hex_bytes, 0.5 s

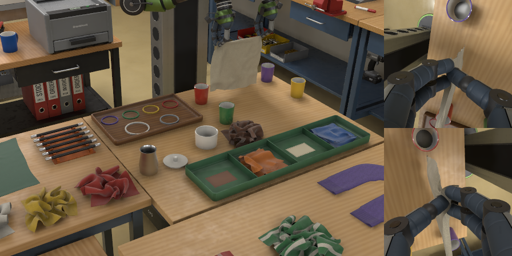R 121 750 1978, -13 97 21, -50 -25 83, 0, tips 0 -8 145, 12 5 147, -12 4 146. L 307 751 2091, -13 97 21, 60 24 -76, 0, tips 0 8 144, 12 -2 145, -12 -3 146. Base. Camera 1003, 1 50 86, 100 -1 0

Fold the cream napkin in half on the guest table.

7F177A92F76A7E77FFFFF8008008008008008008008008007E585486F8878137F4FFF800800800800800800800800800800800800
